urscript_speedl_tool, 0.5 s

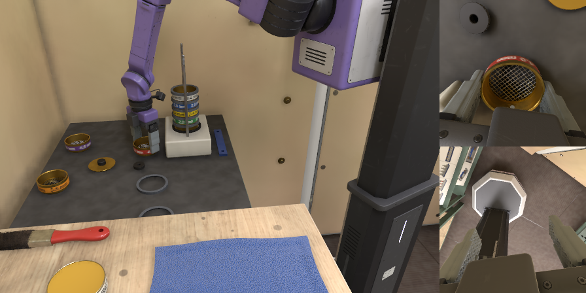R 312 213 1107, 0 100 0, 66 0 75, 94. L -235 526 951, 0 100 0, -74 0 68, 76. Base. Camera 1339, 0 49 87, 100 1 0

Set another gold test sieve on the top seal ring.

speedl(in_tool([0.000, 0.000, 0.000, 0.00, 0.00, 0.00]), a=5) # right
rq_move(0) # right
speedl(in_tool([-0.037, 0.021, -0.204, -0.01, -0.01, -0.03]), a=5) # left
rq_move(77) # left
set_base([0.000, 0.000, 0.000])
